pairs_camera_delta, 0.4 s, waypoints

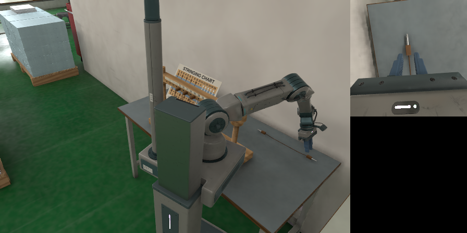R 734 178 1399, 22 93 30, -77 35 -53, 24. Base. Camera 977, 0 -83 -55

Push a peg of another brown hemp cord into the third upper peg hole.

position x=+9 y=+39 z=+14 rotation rx=+0.1 ry=-0.3 rz=-0.4 | base forward=+0 left=+0 turn_left=+0.0
